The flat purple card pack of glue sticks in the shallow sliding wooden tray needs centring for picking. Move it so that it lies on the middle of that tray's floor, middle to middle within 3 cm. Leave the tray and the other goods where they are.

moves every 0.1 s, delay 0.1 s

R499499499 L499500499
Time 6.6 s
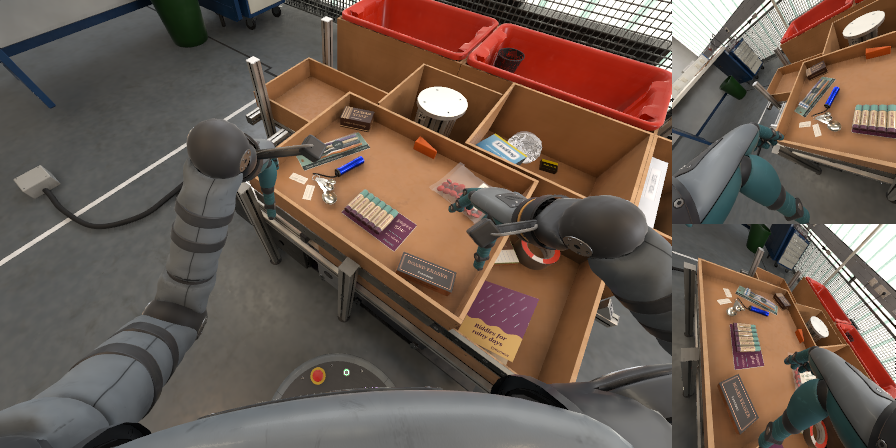C559 R560606309500600500490500599096t515488623i521606624m504606625r487607622l472604602e606579237 L471600331500600500510500401096t515512623i521394624m504394625r487393622l472396602e444599270

R499502499 L499502499
R500508499e500508501 L499508499e500508500
R500515499e500517501 L500515499e501516501
R499522499e500521500 L500522499e500521500
R499525499e499522499 L500525499e499522497
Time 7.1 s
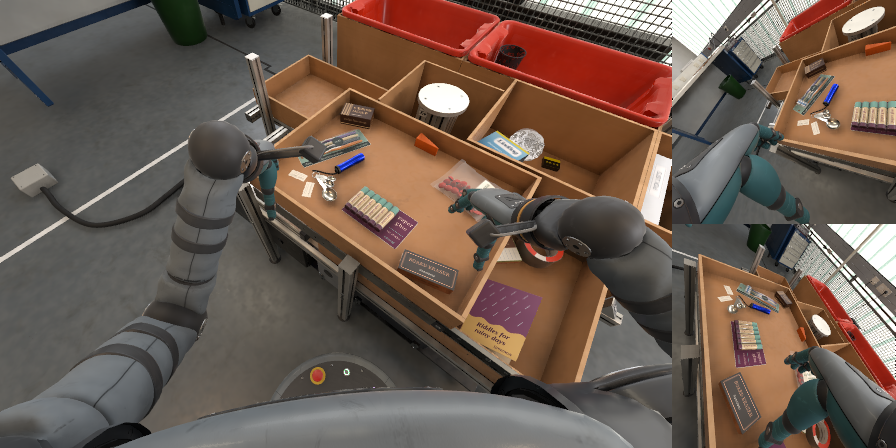C559 R560607309500600500490500599096t515488623i521606624m504606625r487607622l472604602e606578237 L471601331500600500510500401096t515512623i521394624m504394625r487393622l472396602e444598269

R500522499e500521499 L499523499e500521498
R500520499e500520500 L499520499e500520500
R500519499e501519501 L499518499e500519501
R499519499e501519501 L499518499e500520501
R499519499e500520501 L499520499e500520500
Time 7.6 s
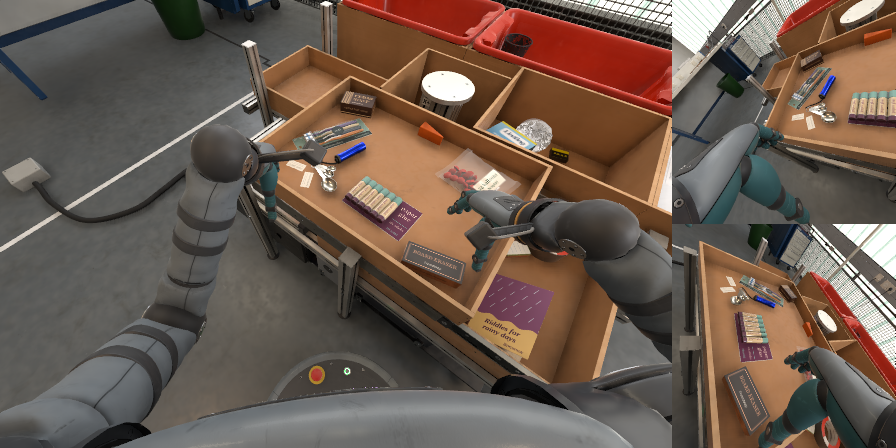C559 R560608309500600500490500599096t515488623i521606624m504606625r487607622l472604602e605578236 L471602331500600500510500401096t515512623i521394624m504394625r487393622l472396602e444599269

R499519499e500520501 L500520499e500520500
R500515499e501518503 L499515499e501518503
R500507499e502512504 L499507500e502512505
Le501504503
hold
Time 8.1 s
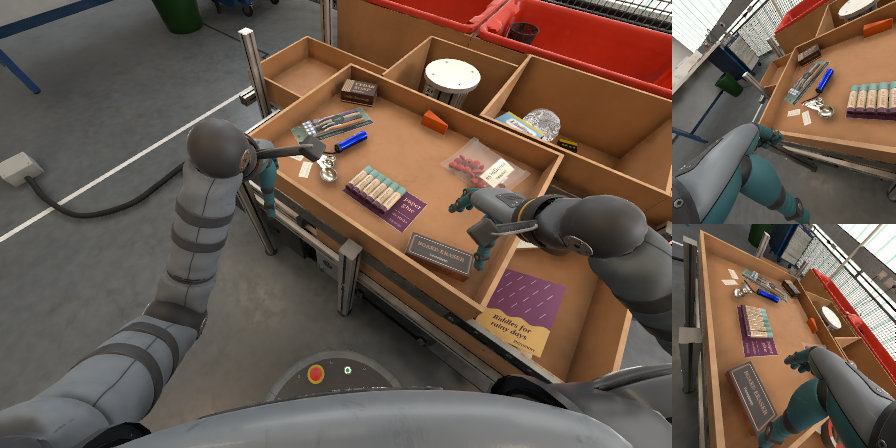C559 R560606309500600500490500599096t515488623i521606624m504606625r487607622l472604602e606578237 L470600331500600500510500401096t515512623i521394624m504394625r487393622l472396602e444599270

hold
hold
R493501508500503500500
R487501517500507500500
R486501521500510500500
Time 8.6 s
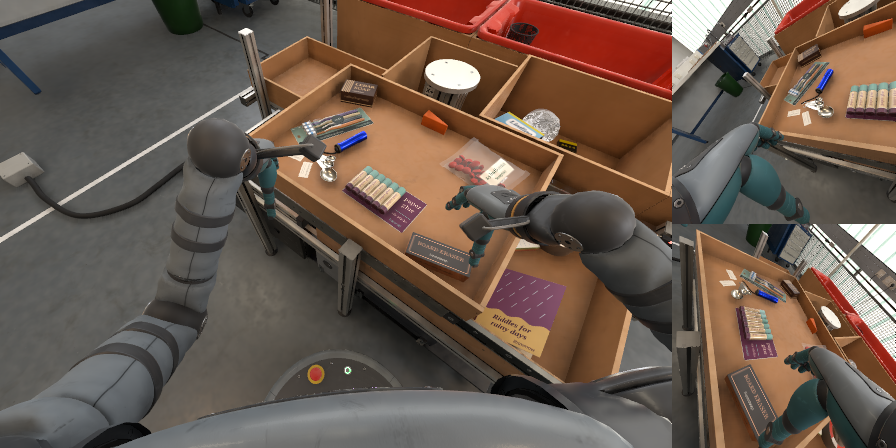C559 R559606310499600500491500600096t515488623i521606624m504606625r487607622l472604602e606578240 L471600331500600500510500401096t515512623i521394624m504394625r487393622l472396602e444599270

R486501521501511500500e482520536
R484500521501511500500e472531534
R479500527500512500500e466526542
R474500536500516500500e459518551
R470500542501518500500
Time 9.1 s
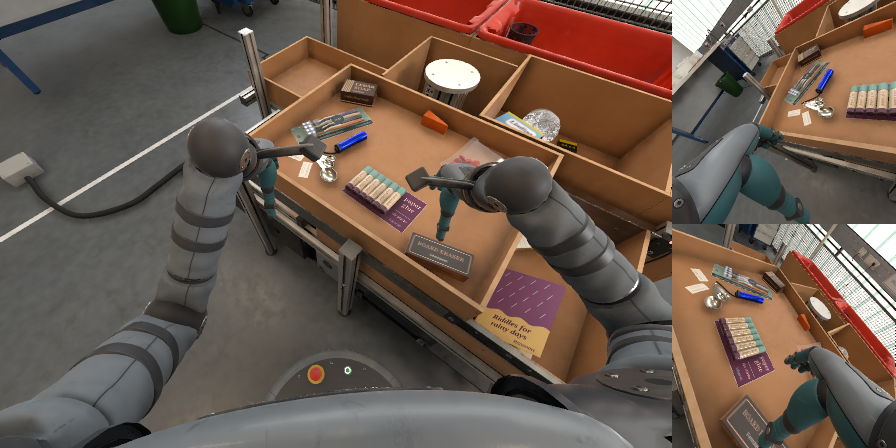C559 R551607323500600500513500599096t515488623i521606624m504606625r487607622l472604602e596586261 L471600331500600500510500401096t515512623i521394624m504394625r487393622l472396602e444599270

R468500544501518499500
R469502543501519499500
R469505542501519500500
R473512537501518500500
R479519530501518500500
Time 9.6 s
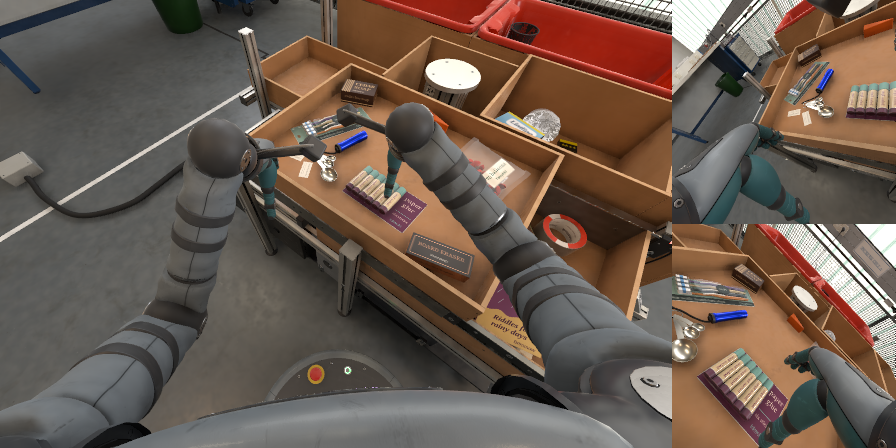C559 R533609349500600500549500587096t515488623i521606624m504606625r487607622l472604602e569589285 L471600331500600500510500401096t515512623i521394624m504394625r487393622l472396602e444599269

R487521520501516500500
R494520509501511500500
R498514502501506501500
hold
hold
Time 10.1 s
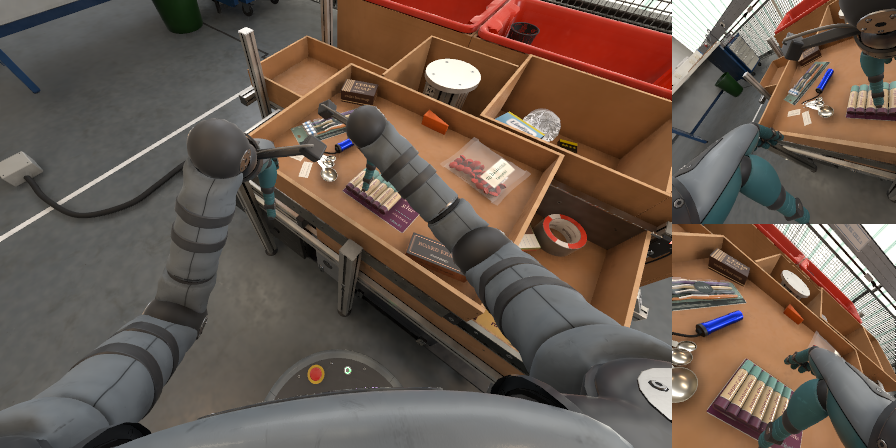C559 R528618357500600500566500575096t515488623i521606624m504606625r487607622l472604602e555589290 L471600331500600500510500401096t515512623i521394624m504394625r487393622l472396602e444599269

R501500499 L500500499
hold
hold
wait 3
R501509499
R501518500
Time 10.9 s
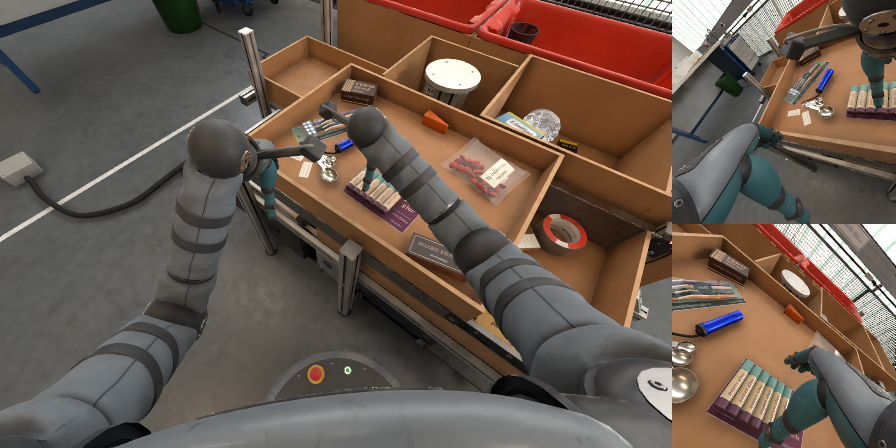C559 R528618357500600500567500575096t515488623i521606624m504606625r487607622l472604602e555589289 L471600331500600500510500401096t515512623i521394624m504394625r487393622l472396602e444599269

R501525500
R500526499500501500500
R500522499e499503498
R500516499t500502501i500498501m500497500r500497500l500498501
R500508499t500508501i500492501m500492500r500492500l500494503
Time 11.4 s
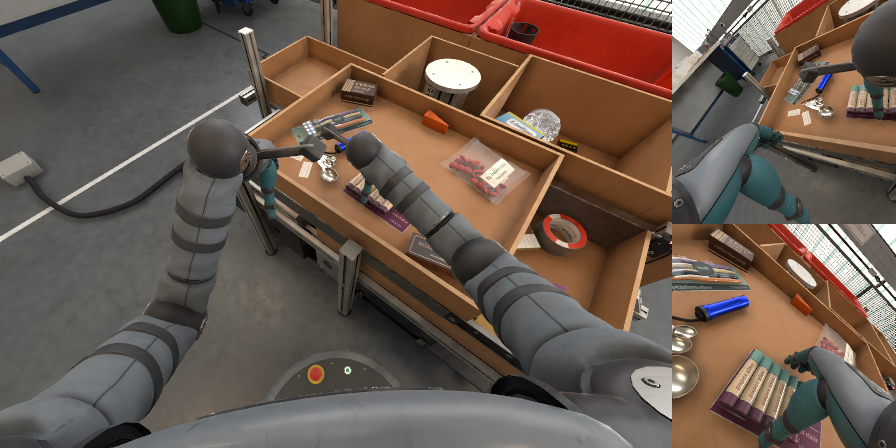C559 R528630357500600500567500574096t515488623i521606624m504606625r487607622l472604602e555592287 L471600331500600500510500401096t515512623i521394624m504394625r487393622l472396602e444599269

R499504499t500509501i500489501m500488500r500488500l500492504
Rt500504501i500495501m500501500r500494500l500496502
R500500499t500518504i500495502m500500501r500499500
Rt501533504i500488503m500497501r500497501
R501499499t501544502i499481504m500491501r500495501
